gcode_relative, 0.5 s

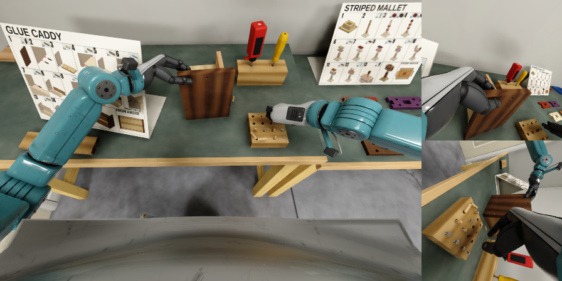R 467 -207 900, 64 -10 -76, 16 99 0, 8, tips 15 31 124, 15 63 125, 6 44 74. L 524 61 993, 1 -89 -45, -100 -3 4, 11, tips 15 -35 124, 21 -61 125, 5 -61 125. Base. Head 0 62. Camera 125 0 1365, 47 0 -88, 0 -100 0

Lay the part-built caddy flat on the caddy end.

T1 G91 G1 X0.3 Y0.0 Z-0.2 A0.0 B0.0 C0.0 S8.1
T2 G91 G1 X-18.3 Y-1.7 Z-2.4 A0.4 B-4.7 C0.5 S0.0
